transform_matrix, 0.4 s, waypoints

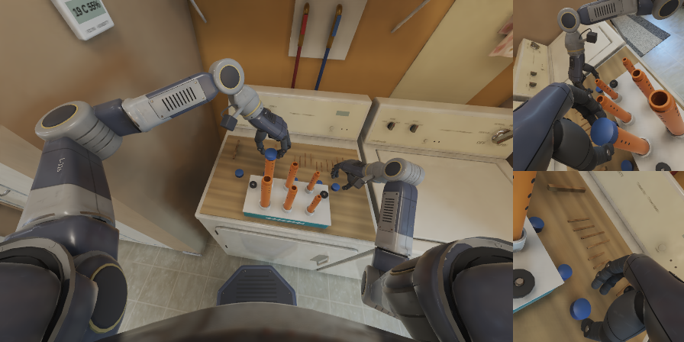R 462 -333 980, 0 0 -100, 94 35 0, 42, tips 15 18 124, 23 75 125, 6 75 125, -10 40 66, -21 39 60. L 451 -44 1168, 0 0 -100, 17 99 0, 30, tips 15 -25 124, 23 -71 125, 7 -69 125, -10 -43 56, -22 -41 51. Base. Head 0 55. Camera 106 -1 1562, 57 0 -82, 0 -100 0
right matrix: -0.352 0.936 -0.003 0.462 0.936 0.352 0.004 -0.333 0.005 -0.002 -1.000 0.980; gripper: 0.042; thumb: 0.015 0.018 0.124; index: 0.023 0.075 0.125; middle: 0.006 0.075 0.125; ring: -0.010 0.040 0.066; little: -0.021 0.039 0.060
left matrix: -0.986 0.168 0.001 0.451 0.168 0.986 -0.003 -0.044 -0.001 -0.003 -1.000 1.168; gripper: 0.030; thumb: 0.015 -0.025 0.124; index: 0.023 -0.071 0.125; middle: 0.007 -0.069 0.125; ring: -0.010 -0.043 0.056; little: -0.022 -0.041 0.051
base: 0.000 0.000 0.000
head: 0.000 0.959

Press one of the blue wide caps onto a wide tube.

right matrix: -0.352 0.936 -0.003 0.462 0.936 0.352 0.003 -0.333 0.004 -0.002 -1.000 0.980; thumb: 0.015 0.019 0.124; ring: -0.010 0.040 0.065
left matrix: -0.986 0.168 0.001 0.450 0.168 0.986 -0.003 -0.044 -0.001 -0.002 -1.000 1.158; gripper: 0.015; thumb: 0.017 -0.038 0.121; index: 0.022 -0.063 0.124; middle: 0.006 -0.064 0.124; ring: -0.010 -0.043 0.055; little: -0.021 -0.041 0.051
head: -0.002 0.959
